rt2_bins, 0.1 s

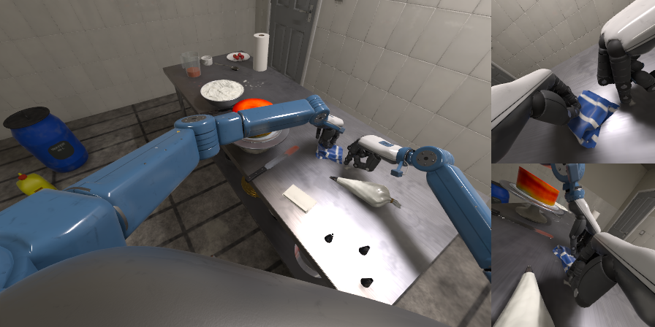R 785 -281 32, 18 32 -93, 75 56 34, 0, tips 30 62 114, 25 67 176, 9 62 106, -14 57 94, -31 55 84. L 885 -201 23, 0 -12 -99, -82 57 -7, 0, tips 22 -64 175, 32 -75 178, 6 -69 177, -17 -69 172, -39 -73 155. Camera 135 15 654, 65 16 -75, 23 -97 0

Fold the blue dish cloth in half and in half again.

0 135 132 131 128 128 129 255 128 128 128 128 128 128 128 128 128 128 128 128 128 128 128 128 128 128 128 128 128 255 128 128 128 128 128 128 128 128 128 128 128 128 128 128 128
